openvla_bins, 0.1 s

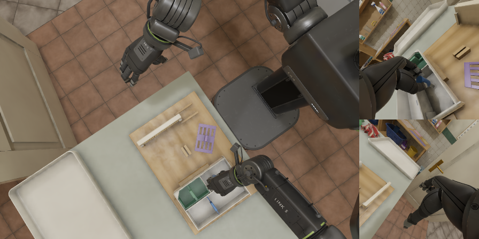R -78 -119 620, 0 9 100, -82 57 -5, 81, tips 13 -10 103, 18 89 104, 3 90 105, -11 90 102, -24 88 86. L 123 200 864, -2 12 99, 83 -56 8, 12, tips 14 -26 105, 20 -51 105, 5 -52 105, -8 -36 47, -18 -35 42. Base. Camera 963, 0 -9 -100

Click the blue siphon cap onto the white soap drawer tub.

128 128 128 128 128 128 255 128 128 128 128 128 128 128 128 128 128 128 128 128 128 128 128 128 129 128 128 128 0 128 128 128 128 128 128 128 128 128 128 128 128 128 128 128 128 128 128
